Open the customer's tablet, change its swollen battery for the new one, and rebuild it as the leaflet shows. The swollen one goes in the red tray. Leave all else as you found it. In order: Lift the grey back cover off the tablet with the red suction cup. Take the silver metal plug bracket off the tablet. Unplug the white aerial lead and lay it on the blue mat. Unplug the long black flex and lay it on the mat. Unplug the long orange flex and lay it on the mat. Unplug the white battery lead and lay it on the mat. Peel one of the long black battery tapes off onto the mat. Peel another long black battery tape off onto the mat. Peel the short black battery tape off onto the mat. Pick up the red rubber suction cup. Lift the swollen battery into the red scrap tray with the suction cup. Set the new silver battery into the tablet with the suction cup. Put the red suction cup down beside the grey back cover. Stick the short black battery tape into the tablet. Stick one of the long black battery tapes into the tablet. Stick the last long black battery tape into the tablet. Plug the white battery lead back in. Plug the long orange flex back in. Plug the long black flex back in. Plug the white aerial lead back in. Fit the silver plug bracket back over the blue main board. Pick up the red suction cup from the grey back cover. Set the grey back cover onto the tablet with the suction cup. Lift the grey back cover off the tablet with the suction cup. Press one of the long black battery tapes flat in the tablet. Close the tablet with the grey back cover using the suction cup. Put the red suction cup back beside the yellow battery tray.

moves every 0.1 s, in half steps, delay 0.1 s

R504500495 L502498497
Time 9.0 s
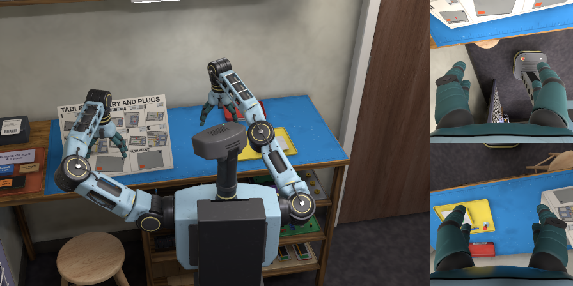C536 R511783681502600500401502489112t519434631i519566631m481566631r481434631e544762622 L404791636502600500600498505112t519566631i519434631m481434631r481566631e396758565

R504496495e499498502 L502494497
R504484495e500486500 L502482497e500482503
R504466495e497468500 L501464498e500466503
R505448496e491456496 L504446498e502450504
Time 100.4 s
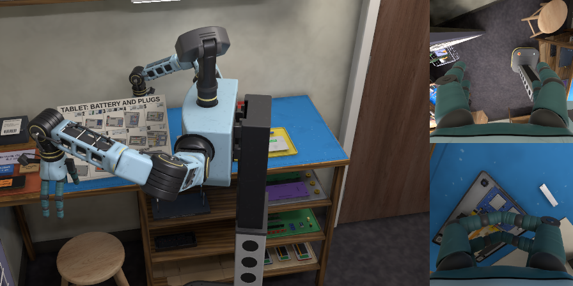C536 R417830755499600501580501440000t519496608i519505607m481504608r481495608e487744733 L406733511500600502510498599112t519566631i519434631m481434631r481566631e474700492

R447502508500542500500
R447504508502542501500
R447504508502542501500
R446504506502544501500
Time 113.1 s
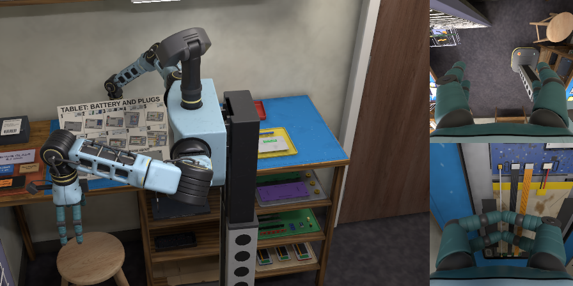C536 R395841758499600502523502403000t519494609i519506609m481506609r481494609e450741727 L419733490500600502487498599112t519566631i519434631m481434631r481566631e490700487

R501502498e501508498
hold
R501502498
hold
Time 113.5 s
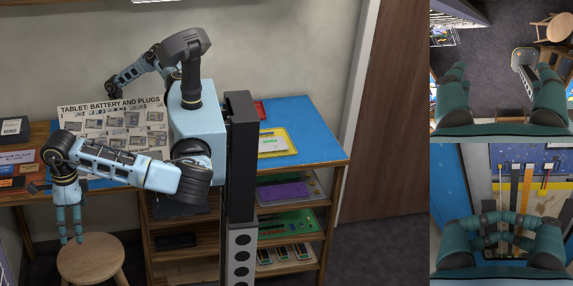C536 R395842758500600502523502403000t519494609i519506609m481506609r481494609e451742727 L419733490500600502487498599112t519566631i519434631m481434631r481566631e490700487

R503502500
R503498500
hold
hold
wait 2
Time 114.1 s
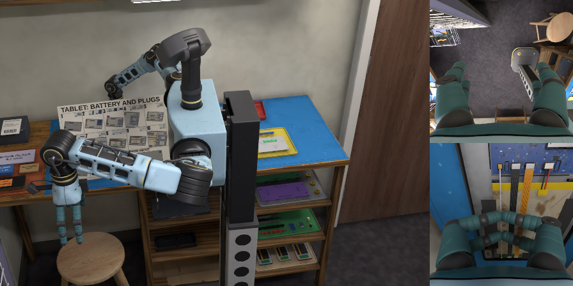C536 R395842758499600502523502403000t519494609i519506609m481506609r481494609e451742727 L419733490499600502487498599112t519566631i519434631m481434631r481566631e490700487

hold
Ri500496498
R501500498
hold
R503502500
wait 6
Rt500504497i500493495m500493495r500507495
Rt500509492i500486488m500486488r500514488
Rt500514487i500480479m500480479r500520479
Rt500515486i500479477m500479477r500521477
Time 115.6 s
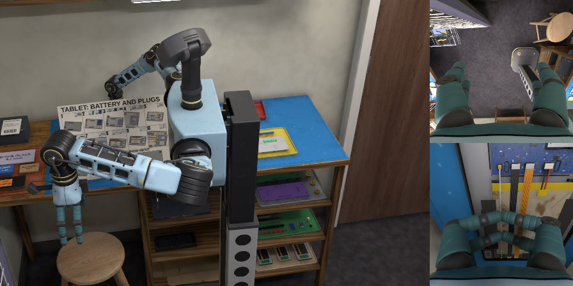C536 R395842758499600502523502403000t519495608i519505608m481505608r481495608e450742727 L419733490500600502487498599112t519566631i519434631m481434631r481566631e490700487

hold
R501500498t500514487i500480478m500480478
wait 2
R501498498
R501496498
hold
R501494498
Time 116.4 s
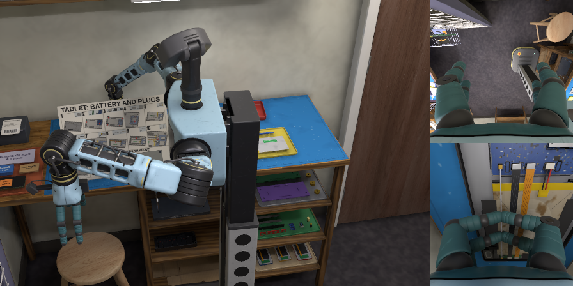C536 R395842758499600502523502403000t519495608i519505608m481505608r481496608e450742727 L419733490500600502487498599112t519566631i519434631m481434631r481566631e490700487

R501492498
R501492498
R501492498
R503494500
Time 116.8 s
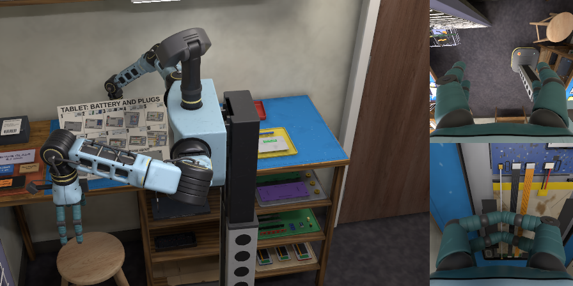C536 R395842758499600502523502403000t519495608i519505608m481505608r481496608e451742727 L419733490500600502487498599112t519566631i519434631m481434631r481566631e490700487

R503494500e506506502
R503494500
R503494500
hold
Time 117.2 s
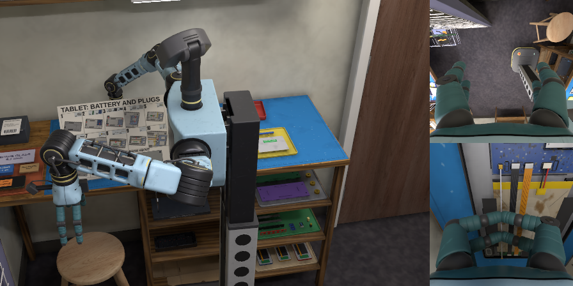C536 R395841758500600502523502403000t519495608i519505608m481505608r481496608e452743727 L419733490500600502487498599112t519566631i519434631m481434631r481566631e490700487

R503496500
hold
hold
R506490499
R512482501
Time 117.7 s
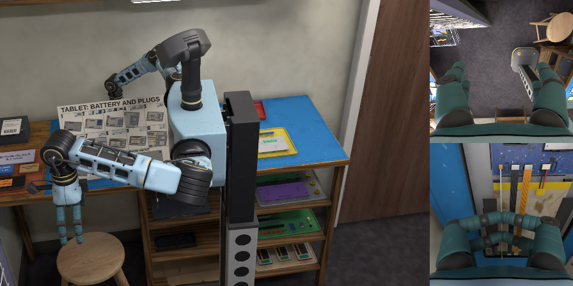C536 R395840759499600502523502403000t519495608i519505608m481505608r481496608e453743728 L419733490500600502487498599112t519566631i519434631m481434631r481566631e490700487

R519476504
R527478507
R535484510
R542490514
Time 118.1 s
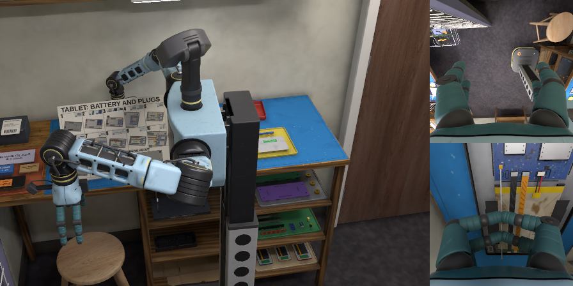C536 R398837759499600502523502403000t519495608i519505608m481505608r481496608e459742729 L419733490500600502487498599112t519566631i519434631m481434631r481566631e490700487

R547494514
R548496515e537494507
R548498515
R550498517
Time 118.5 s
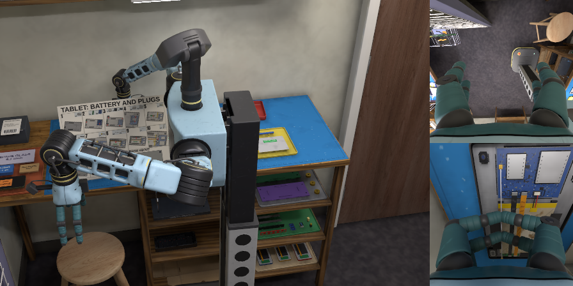C536 R405836762499600502523502403000t519495608i519505608m481505608r481496608e465742730 L419733490500600502487498599112t519566631i519434631m481434631r481566631e490700487

R550498517
R550498517
R548498515
R548498515
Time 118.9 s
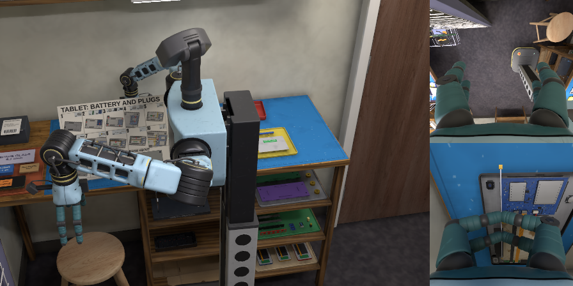C536 R414836765499600502523502403000t519495608i519505608m481505608r481496608e472741731 L419733490500600502487498599112t519566631i519434631m481434631r481566631e490700487

R548498515
R548500515
R550500517
R551498515
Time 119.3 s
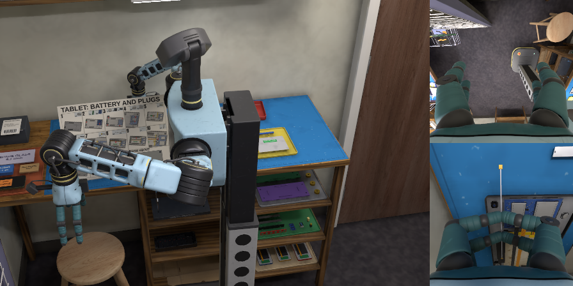C536 R421836767499600502523502403000t519495608i519505608m481505608r481496608e477740730 L419733490500600502487498599112t519566631i519434631m481434631r481566631e490700487

R551498515
R551498515
R548498515
R548498515
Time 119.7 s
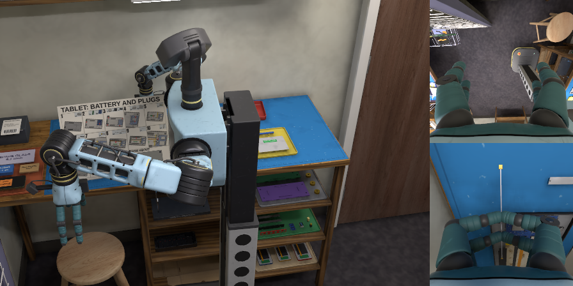C536 R430836770499600502523502403000t519495608i519505608m481505608r481496608e482740730 L419733490500600502487498599112t519566631i519434631m481434631r481566631e490700487

R548498515
R548498515
R548500515
R548500515
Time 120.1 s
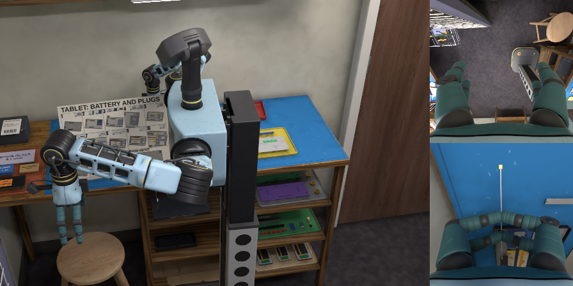C536 R437836773499600502523502403000t519495608i519505608m481505608r481496608e487739729 L419733490500600502487498599112t519566631i519434631m481434631r481566631e490700487

R548500515
R548498515
R549498514
R549500514
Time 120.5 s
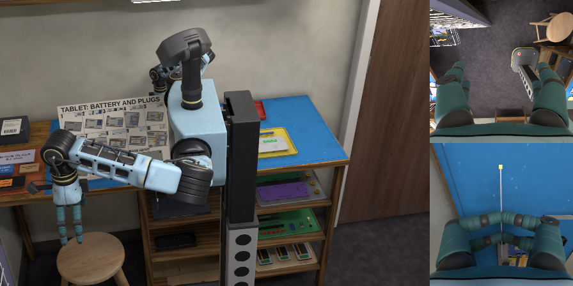C536 R445836776499600502523502403000t519495608i519505608m481505608r481496608e491738728 L419733490500600502487498599112t519566631i519434631m481434631r481566631e490700487

R548500515e526506492
R548502515
R545504516
R542510514
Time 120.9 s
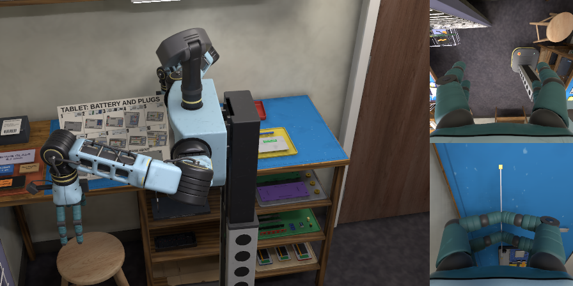C536 R453837778499600502523502403000t519495608i519505608m481505608r481496608e495739727 L419733490500600502487498599112t519566631i519434631m481434631r481566631e490700487

R536516512
R530520510
R525522506
R519520504500500500500
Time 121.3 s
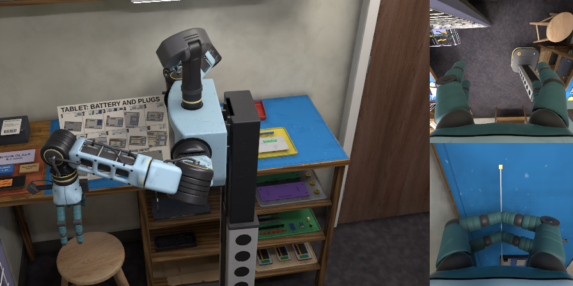C536 R458839780499600502523502403000t519495608i519505608m481505608r481496608e495740727 L419733490499600502487498599112t519566631i519434631m481434631r481566631e490700487

R513514502
hold
hold
hold
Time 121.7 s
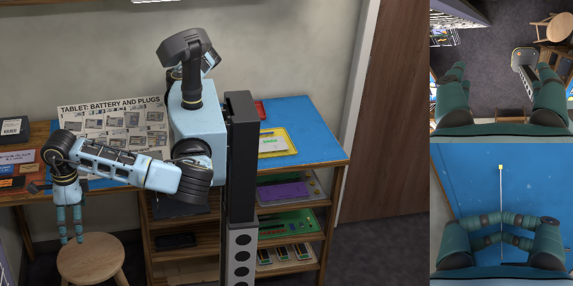C536 R460842780499600501523502403000t519495608i519505608m481505608r481496608e495742727 L419733490499600502487498599112t519566631i519434631m481434631r481566631e490700487

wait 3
R501500498
R501502498
R501504498
R500504500
R500504500
R501504498
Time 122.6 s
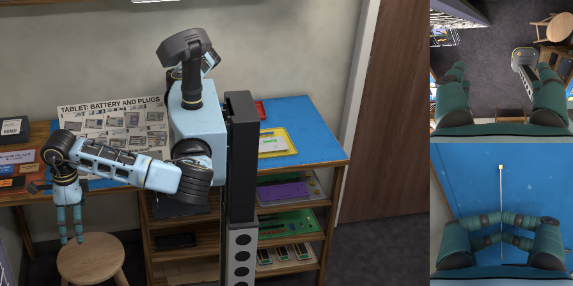C536 R460842780499600501523502403000t519495608i519505608m481505608r481496608e495742727 L419733490499600502487498599112t519566631i519434631m481434631r481566631e490700487

R501504498
R501504498
hold
R500504500
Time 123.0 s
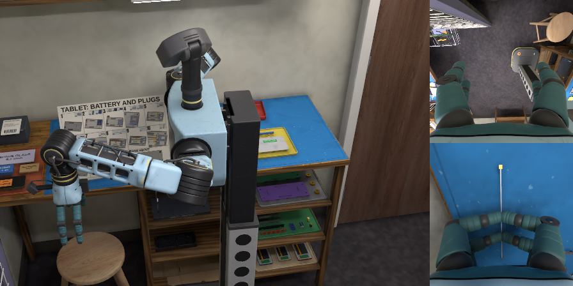C536 R460843780499600501523502403000t519495608i519505608m481505608r481496608e494742727 L419733490499600502487498599112t519566631i519434631m481434631r481566631e490700487

hold
R501500498
R501498498
hold
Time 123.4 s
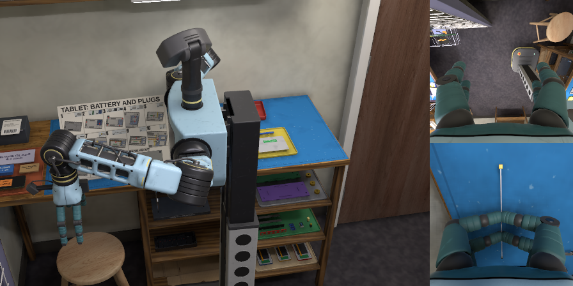C536 R460844780499600502523502403000t519496608i519505608m481505608r481496608e494742727 L419733490499600502487498599112t519566631i519434631m481434631r481566631e490700487

hold
hold
hold
Rt500513488i500481480m500480480r500519480
Rt500506495i500490492m500490492r500510492
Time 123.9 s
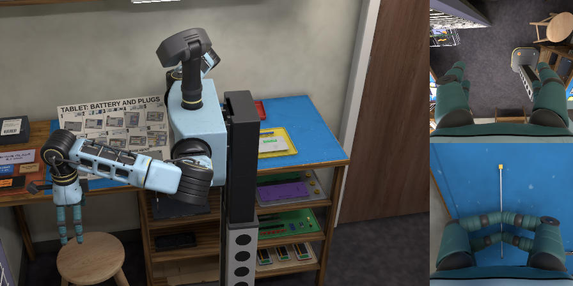C536 R460843780499600501523502403000t519495608i519505608m481505608r481496608e494742727 L419733490499600502487498599112t519566631i519434631m481434631r481566631e490700487

Rt500498501i500502501m500502501r500498501
R502498501t500495501i500505501m500505501r500495501
hold
Rr500497500
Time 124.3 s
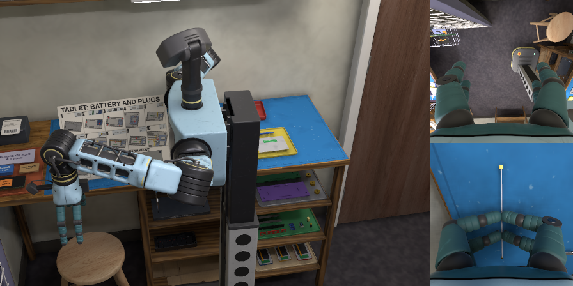C536 R460843781499600501523502403001t519491609i519508609m481509609r481492609e494742727 L419733490499600502487498599112t519566631i519434631m481434631r481566631e490700487

R501498498
Ri500501500
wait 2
R501494498
R501488498
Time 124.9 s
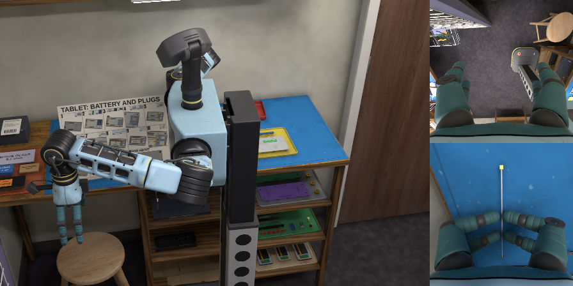C536 R460843780499600501523502403003t519490609i519510609m481510609r481490609e494742727 L419733490499600502487498599112t519566631i519434631m481434631r481566631e490700487

R500484500
R500482500
hold
R501492498
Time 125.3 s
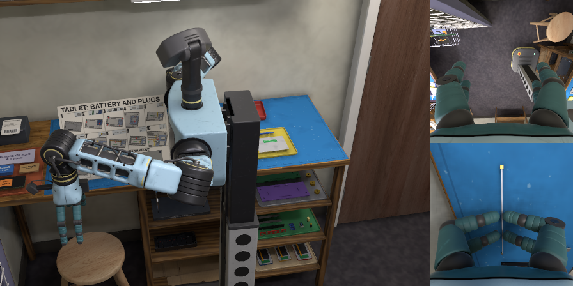C536 R459841781499600502523502403003t519490609i519510609m481510609r481490609e495741727 L419733490499600502487498599112t519566631i519434631m481434631r481566631e490700487

hold
hold
hold
R489490495
R477482488
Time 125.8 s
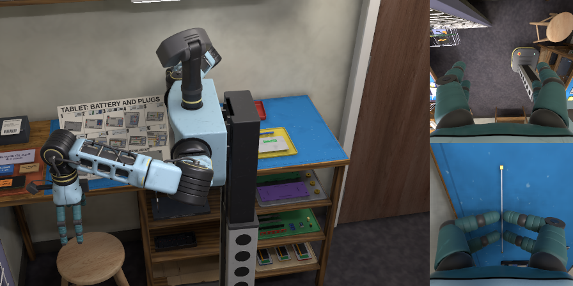C536 R459840780499600502523502403003t519490609i519510609m481510609r481490609e495740727 L419733490499600502487498599112t519566631i519434631m481434631r481566631e490700487

R458480479
R444484474
R432492468
R423496466e469500509
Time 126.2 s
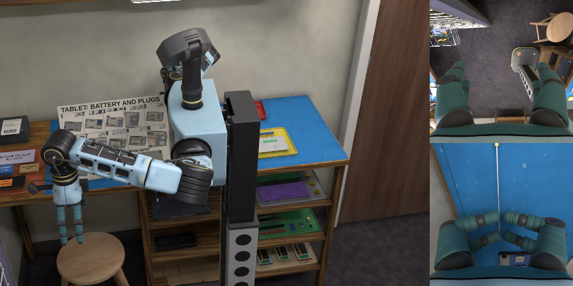C536 R451837777499600502523502403003t519490609i519510609m481510609r481490609e493738728 L419733490499600502487498599112t519566631i519434631m481434631r481566631e490700487

R422498465
R420498464
R422498465
R420498464
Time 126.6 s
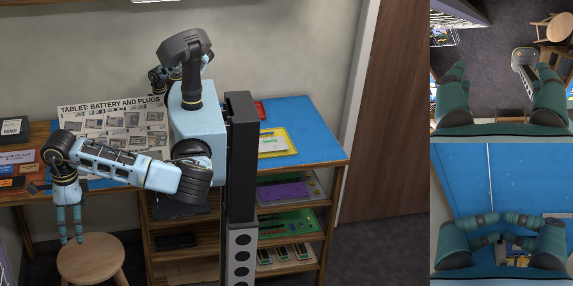C536 R438837771500600502523502403003t519490609i519510609m481510609r481490609e487738729 L419733490499600502487498599112t519566631i519434631m481434631r481566631e490700487

R420498464
R422498465
R422498465
R422498465
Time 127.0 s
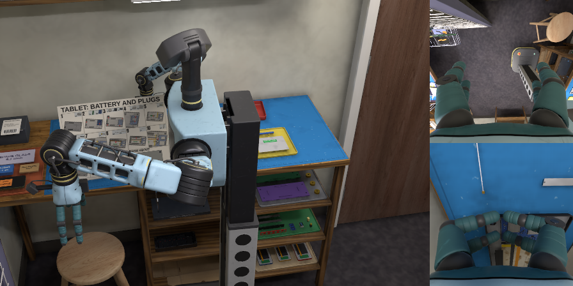C536 R424837766500600502523502403003t519490609i519510609m481510609r481490609e478738730 L419733490500600502487498599112t519566631i519434631m481434631r481566631e490700487

R420498464
R420500464
R422500465
R425500467
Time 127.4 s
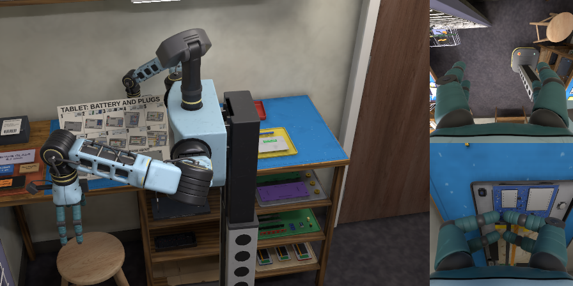C536 R411837760500600501523501403003t519490609i519510609m481510609r481490609e469740731 L419733490500600502487498599112t519566631i519434631m481434631r481566631e490700487

R430504471
R437508474
R448514477
R460518480
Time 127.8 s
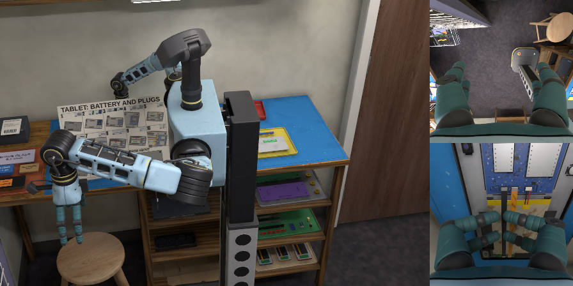C536 R399839755500600501523501403003t519490609i519510609m481510609r481490609e459742729 L419733490500600502487498599112t519566631i519434631m481434631r481566631e490700487

R475514487
hold
hold
hold
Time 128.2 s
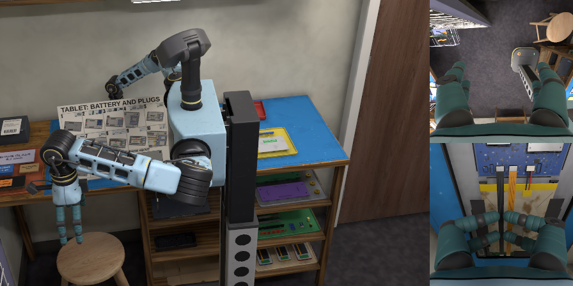C536 R396841754500600501523502403003t519490609i519510609m481510609r481490609e456743728 L419733490500600502487498599112t519566631i519434631m481434631r481566631e490700487

hold
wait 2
R502500501
R502502501
R503504500
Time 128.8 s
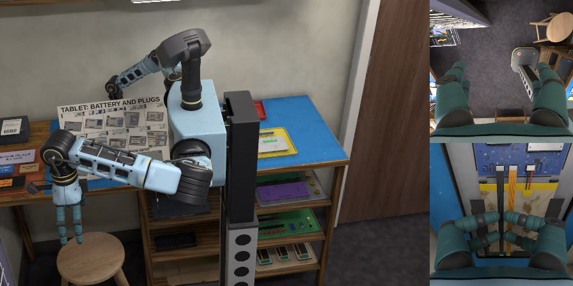C536 R396841754499600501523502403003t519490609i519510609m481510609r481490609e455743728 L419733490500600502487498599112t519566631i519434631m481434631r481566631e490700487

R503504500
R503504500
R500504500
hold
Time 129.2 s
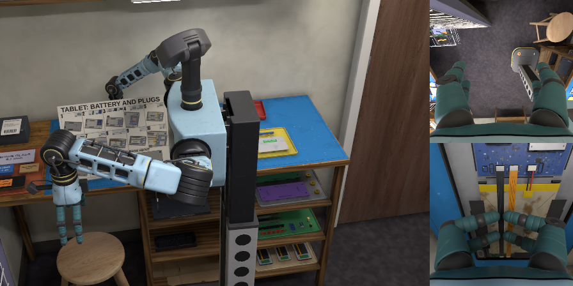C536 R396842754499600501523502403003t519490609i519510609m481510609r481490609e455743728 L419733490500600502487498599112t519566631i519434631m481434631r481566631e490700487

R503504500
R503504500
R503498500
hold
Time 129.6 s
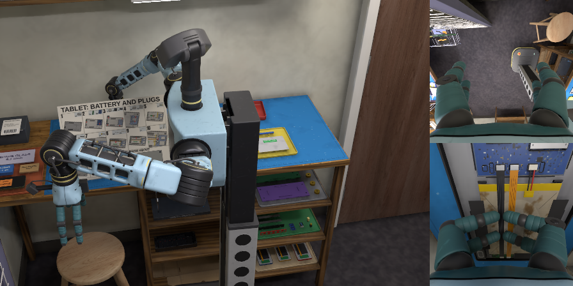C536 R396842754499600502523502403003t519490609i519510609m481510609r481490609e455743728 L419733489499600502487498599112t519566631i519434631m481434631r481566631e490700487

hold
hold
hold
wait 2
R501500498
